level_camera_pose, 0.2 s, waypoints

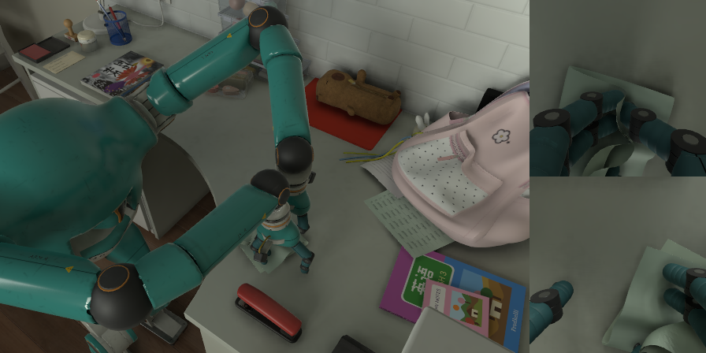R 38 805 505, 14 99 -1, -89 13 43, 76, tips 0 -47 145, 12 45 147, -12 47 147. L 51 806 591, -1 100 -1, 76 0 -65, 0, tips 0 7 146, 12 -3 147, -12 -5 146. Camera 829, 0 73 69, 100 1 0
R510701376514599499411513543076t500500500i500500500m500500500 L513701398499600499576500435000t500500500i500500500m500500500

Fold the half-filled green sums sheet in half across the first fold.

R510703376515599498411514543079i500504500m500502500 L514704398503600498573497432000t500473483i500521489m500521489
